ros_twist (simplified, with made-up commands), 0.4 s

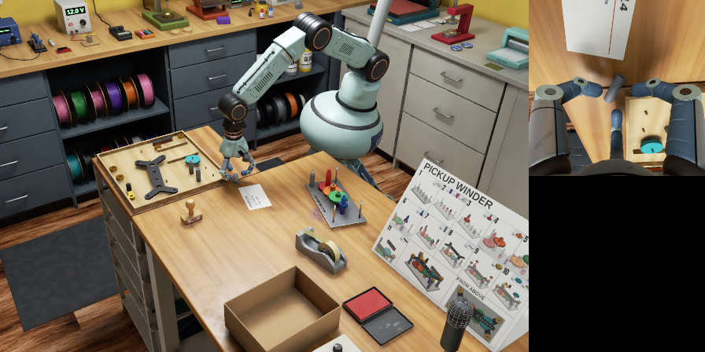R -288 -562 824, 0 -1 -100, -89 -45 1, 44, tips 0 -30 132, 26 15 133, -26 15 133. Base. Camera 481 -1831 1824, -38 74 -56, 89 46 1

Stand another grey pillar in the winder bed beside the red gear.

twist: {linear: {x: 0.000, y: -0.001, z: -0.025}, angular: {x: 0.00, y: 0.00, z: 0.00}}
gripper: {position: 0.044}
thumb: {thumb_x: 0.000, thumb_y: 0.000, thumb_z: 0.000}
index: {index_x: 0.000, index_y: 0.000, index_z: 0.000}
middle: {middle_x: 0.000, middle_y: 0.000, middle_z: 0.000}
cmd_vel: {linear: {x: 0.000, y: 0.000}, angular: {z: 0.000}}
